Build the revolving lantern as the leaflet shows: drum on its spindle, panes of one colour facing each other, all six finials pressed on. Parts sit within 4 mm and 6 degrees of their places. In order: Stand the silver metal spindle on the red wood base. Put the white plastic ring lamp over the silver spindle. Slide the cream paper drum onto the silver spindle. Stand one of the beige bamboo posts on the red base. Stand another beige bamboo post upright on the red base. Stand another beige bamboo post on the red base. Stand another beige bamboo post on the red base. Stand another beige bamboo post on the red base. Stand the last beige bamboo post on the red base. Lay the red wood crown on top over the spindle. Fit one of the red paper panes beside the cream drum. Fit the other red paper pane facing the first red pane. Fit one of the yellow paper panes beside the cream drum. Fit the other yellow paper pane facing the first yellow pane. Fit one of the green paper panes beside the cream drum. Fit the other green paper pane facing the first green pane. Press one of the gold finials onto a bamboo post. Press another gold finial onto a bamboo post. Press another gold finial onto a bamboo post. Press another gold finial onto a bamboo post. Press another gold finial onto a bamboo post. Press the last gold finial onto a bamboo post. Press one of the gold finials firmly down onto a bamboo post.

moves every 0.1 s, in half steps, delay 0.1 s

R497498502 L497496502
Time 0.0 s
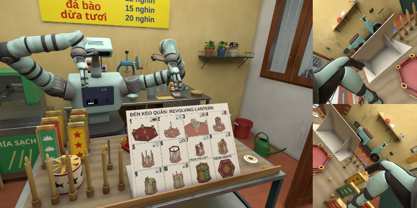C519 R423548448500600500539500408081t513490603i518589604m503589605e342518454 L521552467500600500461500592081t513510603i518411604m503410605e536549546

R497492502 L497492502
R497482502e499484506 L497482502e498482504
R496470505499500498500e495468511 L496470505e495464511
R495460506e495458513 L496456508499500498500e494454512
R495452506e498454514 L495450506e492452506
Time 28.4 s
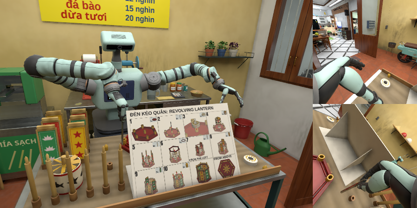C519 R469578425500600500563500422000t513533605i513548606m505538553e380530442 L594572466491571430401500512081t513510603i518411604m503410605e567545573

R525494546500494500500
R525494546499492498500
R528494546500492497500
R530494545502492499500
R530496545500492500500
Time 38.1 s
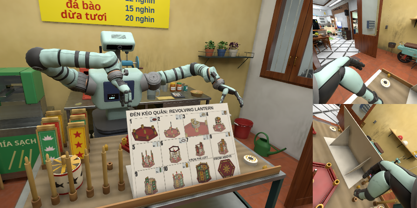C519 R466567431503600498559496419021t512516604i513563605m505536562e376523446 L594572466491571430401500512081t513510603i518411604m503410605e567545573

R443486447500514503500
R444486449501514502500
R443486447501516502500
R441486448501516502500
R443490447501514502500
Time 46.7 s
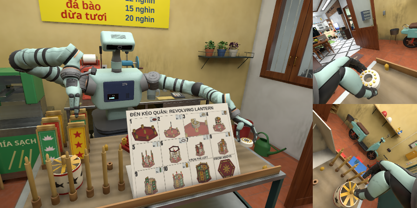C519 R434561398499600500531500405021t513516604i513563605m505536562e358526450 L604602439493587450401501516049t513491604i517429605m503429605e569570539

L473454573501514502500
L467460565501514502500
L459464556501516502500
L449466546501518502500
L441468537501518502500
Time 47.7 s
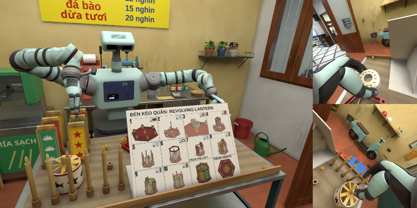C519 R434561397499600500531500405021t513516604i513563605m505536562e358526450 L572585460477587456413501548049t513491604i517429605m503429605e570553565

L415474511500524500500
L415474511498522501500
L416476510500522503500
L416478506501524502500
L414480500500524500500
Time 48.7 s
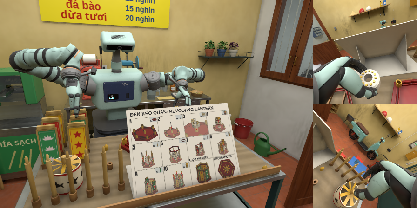C519 R434561397499600500531500405021t513516604i513563605m505536562e358526450 L525578460461587469438501579049t513491604i517429605m503429605e571554552

L413498491501520502500
L411498489501518502500
L409496489500518500500
L407496490500518500500
L408496492498518501500
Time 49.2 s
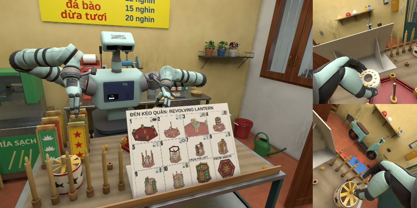C519 R434561397499600500531500405021t513516604i513563605m505536562e358526450 L497578456456587478455500589049t512491604i517429605m503430605e567556530

L425500494498516501500
L449506497500512500500
L474514501
L492520503
L501512504t500481497i500513499
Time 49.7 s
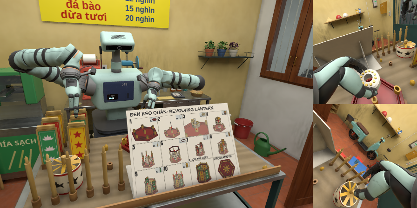C519 R434561397500600500531500405021t513516604i513563605m505536562e358526450 L488582455455587481461500592049t512491604i517429605m503430605e562559520

L502502503
hold
hold
hold
L502500503
L507504503500500503500
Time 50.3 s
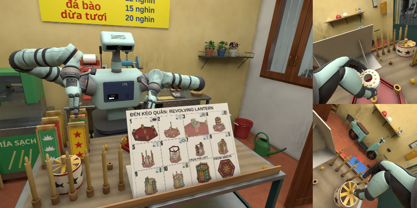C519 R434561397500600500531500405021t513516604i513563605m505536562e358526450 L488582455455587481461500592049t511491604i518429605m503429605e563560521

L508504504
L505506504
L501508502
L498508501
L500508503t502481497i499512499
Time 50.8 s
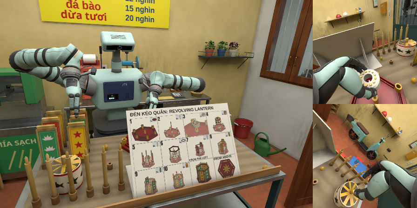C519 R434561397500600500531500405021t513516604i513563605m505536562e358526450 L489585455454586480461500592049t511491604i518429605m503429605e564562522

L501508502
L501508502
L500508503
L500508503
L500508503
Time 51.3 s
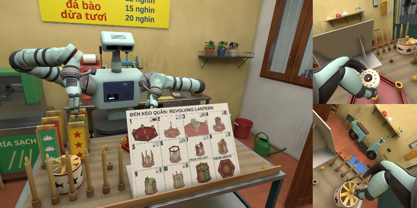C519 R434561397500600500531500405021t513516604i513563605m505536562e358526450 L489588455454586480461500592049t512491604i517429605m503429605e564564522

L500508503t502482498m501506499
L498508501
L498508501
L500508503e498518501
L500508503
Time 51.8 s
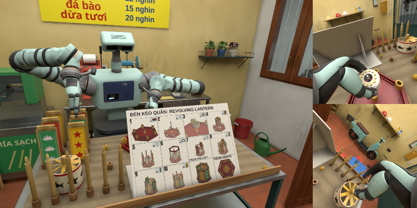C519 R434561397500600500531500405021t513516604i513563605m505536562e358526450 L489592455454586481461500592049t512491605i517429605m504429605e564567523

L500508503
L498510504t502480497
L498508504
L500508503
L500508503
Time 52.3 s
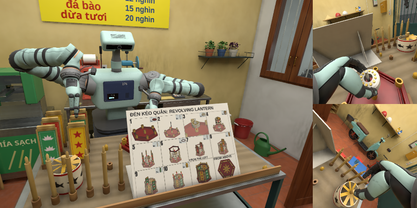C519 R434561397500600500531500405021t513516604i513563605m505536562e358526450 L489594455454586480461500592049t513491605i517429605m504429605e564570523

L500508503
L500508503
L501508504
L501508504
L501508502
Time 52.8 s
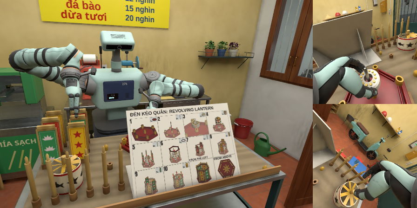C519 R434561397500600500531500405021t513516604i513563605m505536562e358526450 L489598455454586480461500592049t513491605i517429605m504429605e564572524

L500508500
L500508503
L500508503
L498508501
L498508501
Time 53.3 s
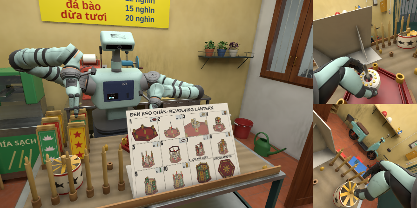C519 R434561397500600500531500405021t513516604i513563605m505536562e358526450 L489601455454586480461500592049t513491605i517429605m504429605e563575524

L501508502
L501508502
L498508501
L497508502
L500508503
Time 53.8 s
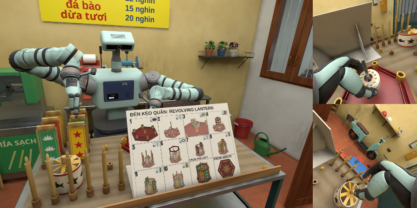C519 R434561397500600500531500405021t513516604i513563605m505536562e358526450 L489604455454586480461500592049t513491605i517429605m504429605e563577524

L500508503
L500508503
L500508503
L500508503
L500508503
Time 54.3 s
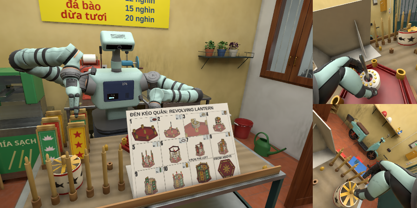C519 R434561397500600500531500405021t513516604i513563605m505536562e358526450 L489607455454586480461500592049t513491605i517429605m504429605e563579525

L500508503
hold
hold
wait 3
L500496503500500497500
L498496501502500496500
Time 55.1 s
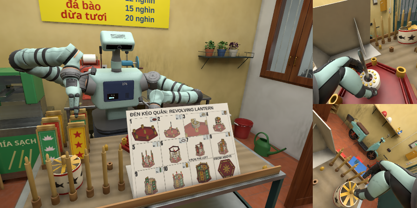C519 R434561397500600500531500405021t513516604i513563605m505536562e358526450 L489609455454587480461500592049t513491605i517429605m504429605e563580525

L498498501504500495500
L500498503504500495500
L500496503502500496500
L498496501500500497500
L498498501500500497500
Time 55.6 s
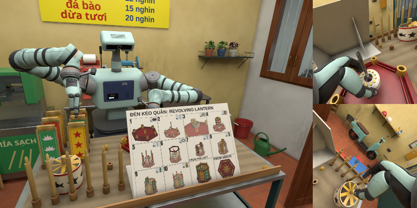C519 R434561397500600500531500405021t513516604i513563605m505536562e358526450 L489609455457589483461499592049t513491605i517429605m504429605e562579523

L500500503
L500500503
hold
L498500501
L498502501
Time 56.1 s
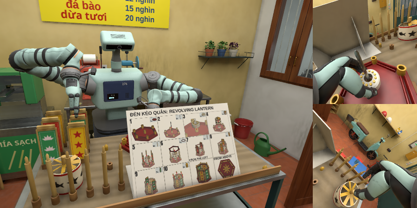C519 R434561397500600500531500405021t513516604i513563605m505536562e358526450 L489609455458589483461499592049t513491605i517429605m504429605e562579522

hold
L500500503
L501502502
L501504502
L501504502
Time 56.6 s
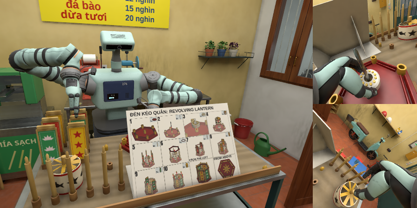C519 R434561397500600500531500405021t513516604i513563605m505536562e358526450 L489611455458589483461499592049t513491605i517429605m504430605e562580523

L498504501
L498506501
L500506503
L500506503
L498506501
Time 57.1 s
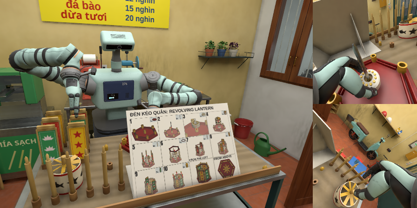C519 R434561397500600500531500405021t513516604i513563605m505536562e358526450 L489613455458589483461499592049t513491605i517429605m504430605e562582523

L498504501
L501504502
L501504502
L500504503
L498504501
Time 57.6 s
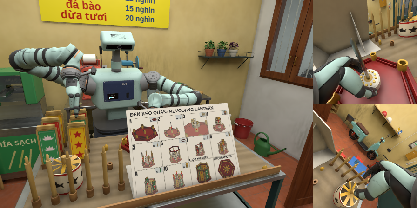C519 R434561398500600500531500405021t513516604i513563605m505536562e358526450 L489615455458589483461499592049t513491605i517429605m504430605e562583524

L498506501
L498506501
L500506500
L501504502
L500506503
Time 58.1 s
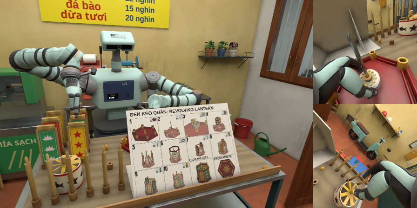C519 R434561398500600500531500405021t513516604i513563605m505536562e358526450 L489617455458589483461499592049t513491605i517429605m504430605e561585524

L498504501
L500496500t501481497i500512499m499506499
hold
hold
hold
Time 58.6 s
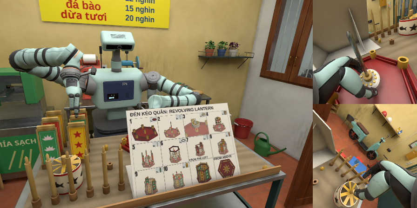C519 R434561398500600500531500405021t513516604i513563605m505536562e358526450 L489617455458589483461499592049t513491604i518429605m503430605e561585524

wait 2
Lt501486499i500508500m500504500
Lt500496500i500502500m500501500
L498498501t500501500i500499500m500499500
Lt500501500i500499500m500499500
Lt500501500i500498500m500498500
Lt500502500i500497500m500497500
Lt500507500i500494500m500494500
Lt500510500i500492500m500491500
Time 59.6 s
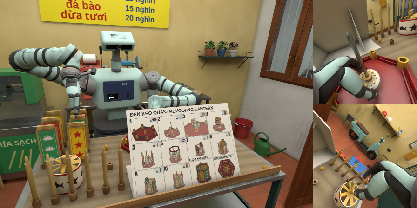C519 R434561397500600500531500405021t513516604i513563605m505536562e358526450 L489617455458589483461499592058t512495605i518425605m503426605e561585524

Lt500507500i500494500m501493500
hold
Lt500501500m501498500
Li500499500m500499500
L501494502
L503484505
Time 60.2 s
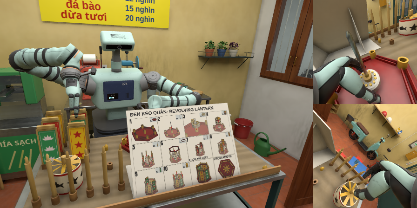C519 R434561397500600500531500405021t513516604i513563605m505536562e358526450 L489617455458589483461499592072t512503605i518418605m503419605e561585524

L505472507
L510458507
L514446510
L523434511
L532426514t501499500i500501500
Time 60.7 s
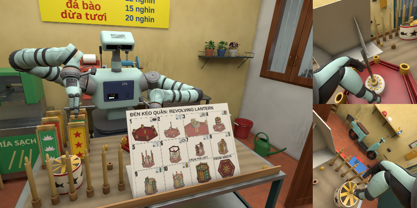C519 R434561397500600500531500405021t513516604i513563605m505536562e358526450 L493605457458589483461499592072t512503605i518418605m503419605e564575526

L537424518
L539426524
L542430524500502500500
L544436520500504497500
L549448521501506494500t500495501i500503501m500502500
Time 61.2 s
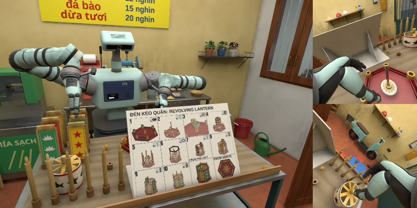C519 R434561398500600500531500405021t513516604i513563605m505536562e358526450 L505586462459590483462500593071t513502605i518419605m503418605e569559540

L556462524501508494500t500498500i500503500m500503500
L563472527500512490500t500497500i500502500m500501500
L567480529501518487500t500493500i499504500m500502500
L571490531501520484500t500498500i500502500m500504500
L572498532501520484500t500498500m500502500
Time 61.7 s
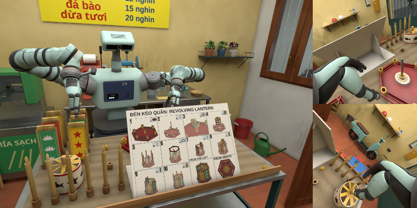C519 R434561398500600500531500405021t513516604i513563605m505536562e358526450 L523580470466594489475502597060t513496605i518424606m503422605e570551560

L572500532503520483500t500492500i500506500m500505500
L572500530502520482500t500498500i500503500m500504500
L572502530500522483500t500498500i500503500m500505500
L575504533502522482500t500498500i500501500m500502500
L576502534502520482500t500491499i500506499m500503499
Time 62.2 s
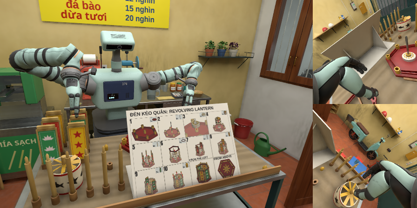C519 R434561398500600500531500405021t513516604i513563605m505536562e358526450 L544581479480598496496504600052t513492605i518428606m503428605e565542576

L579500535502522482500t500498500i500503500m500505500
L578498533502522482500t500501500i500500499m500502500
L574498531500520483500t500497499i500503500m500503500
L563500527501518484500t500499500i500503500m500502500
L549498521501516487500t500497499
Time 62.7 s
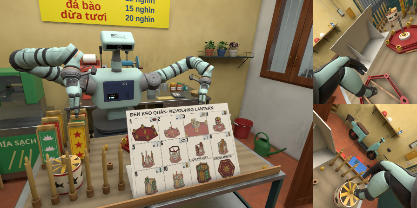C519 R434561398500600500531500405021t513516604i513563605m505536562e358526450 L565581487495600499515502599042t513487604i518433605m503432605e560535582

L537496518500510490500t500491499i500507500m500504500
L522498514503506493500t500498500i500502500m500501500
L509498509502504496500t500502500i500499500m500501500
Li500497500
hold
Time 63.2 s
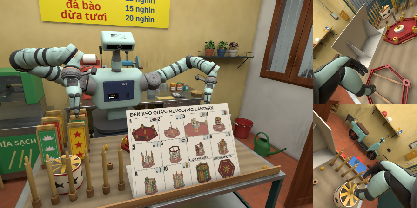C519 R434561398499600500531500405021t513516604i513563605m505536562e358526450 L571581490500600500521500598040t513487604i518435605m504434605e560534583

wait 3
Rt500499500i500502500m500500501
Rt500493501i501509501m499501511
Rt500484501i503516501m498511529
Rt500478499i504522499m498536540
Rt500480498i504515499m499546531
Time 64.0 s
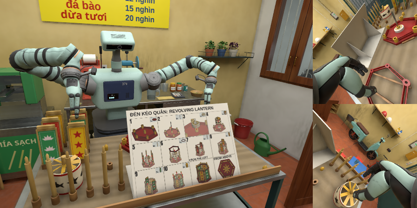C519 R434561398499600500531500405047t512502605i515578606m504546591e358526450 L571581490500600500521500598040t513487604i518434605m504434605e560534583

Ri503511498m500542515
Rm500524502
Rm500511499
Rm500505500
R494500499500502500500t500502501i500498501m500499500
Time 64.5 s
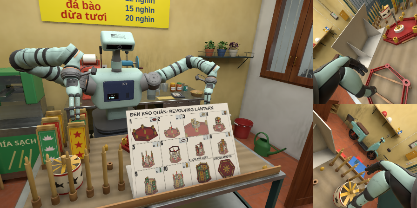C519 R434561398499600500531500405081t512490603i518589604m503589605e358526450 L571582490500600500521500598040t513487604i518434605m504434605e560534583

R491502494500504500500m500499501
R486508488500508500500t500504501i500495501m500495500
R483514483500512500500t500505501i500495501m500495500
R480520475499514498500t500510500i500490500m500490499
R475526464499518498500t500506500i500496500m500490500
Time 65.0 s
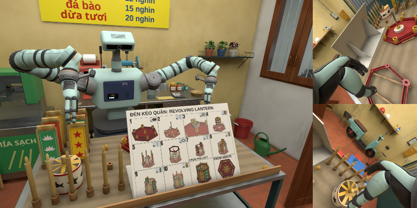C519 R431565393500600500522500403073t512496605i518581606m503582605e358527449 L571582490500600500521500598040t513487604i518434605m504434605e560534583

R473530462500520500500t500508500i500493500m500488500
R475534469500518500500t500511500i500490500m500489500
R478538476500516500500t500512500i500489500m500490500
R482540481497512500500t500510500i500490500m500495500
R486544488497506500500t500503500i500496500m500496500
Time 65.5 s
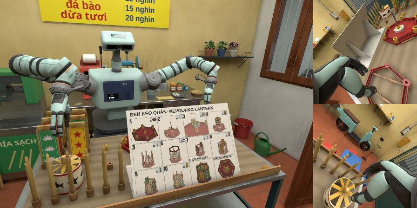C519 R425574385500600500507500400046t512510605i518569606m503567605e359532447 L571582490500600500521500598040t513487604i518434605m504434605e560534583

R492548496500504500500t500503500i500496500
R494546499t500499500i500498500m500499500
R496540501t501505499i500495499m500498499
R498530504t500501500i500498500m500498500
R498520504t500503500i500497500m500499500
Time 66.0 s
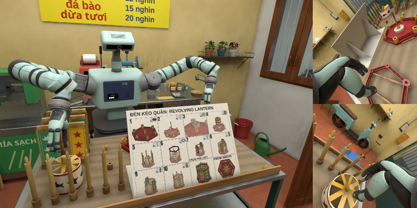C519 R424587383500600500505500400037t513514604i518563605m503564605e358536445 L571581490500600500521500598040t513487604i518434605m504434605e560534583

R497512502t500509499i500494499m500497500
Rt500501500i500501500m500500501
R500498503
Rm500501500
hold
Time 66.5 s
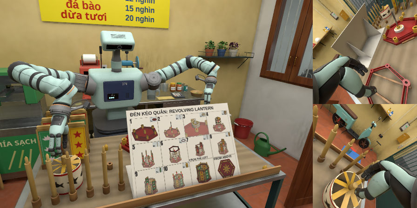C519 R424590383500600500505500400033t513517604i518562605m503563606e358537445 L571581490500600500521500598040t513487604i518434605m504434605e560534583

R498500501
R498506501
R498508501t500501500i500499500m500499500
R498508501
R498510501
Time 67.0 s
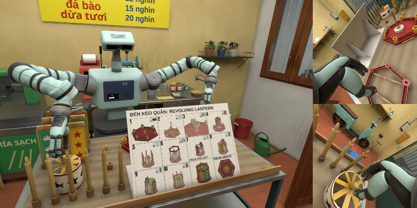C519 R424591383500600500505500400034t513516604i518563605m504563605e358538445 L571581490500600500521500598040t513487604i518434605m504434605e560534583

R498510501
R497508502
R497508502
R498508501
R498508501
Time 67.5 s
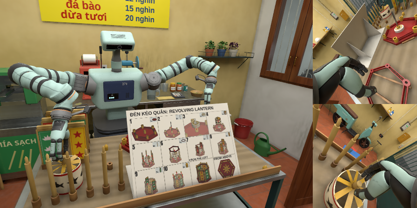C519 R424595383500600500505500400033t513516604i518562605m504562605e358539444 L571581490500600500521500598040t513487604i518434605m504434605e560534583

R498508501
R498508501
R498508501t500501500i500499500m500499500
R498508501
R498504501
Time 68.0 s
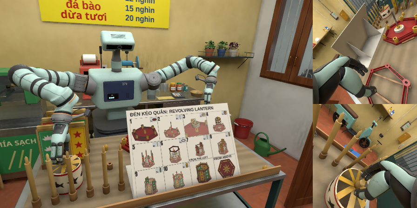C519 R424598383500600500505500400032t513517604i518561605m504562605e358541443 L571581490500600500521500598040t513487604i518434605m504434605e560534583

hold
hold
Rt500502500i500497500m500498500
Rt500507500i500492500m500493500
Rt500512500i500488500m500488500
Rt500502500i500498500m500499500
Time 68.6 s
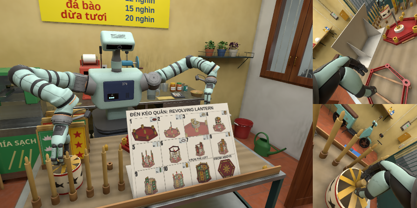C519 R424598383500600500505500400020t513523605i518555606m504555605e359541443 L571581490500600500521500598040t513487604i518434605m504434605e560534583

Rt500506498i500496498m500498499
Rt501511497i500492498m500497499
Rt501515496i500489497m500494498
Rt501512497m500495499
Ri499491497
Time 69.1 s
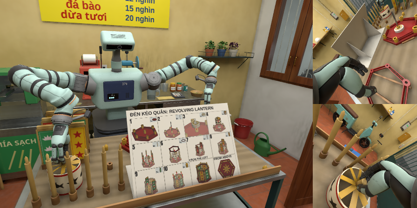C519 R424598383500600500505500400009t513529604i518551605m503551604e359541443 L571581490500600500521500598040t513487604i518434605m504434605e560534583

hold
Ri499490497
Rt502511497
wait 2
R498488501
R498476501
R500462503
R500452503
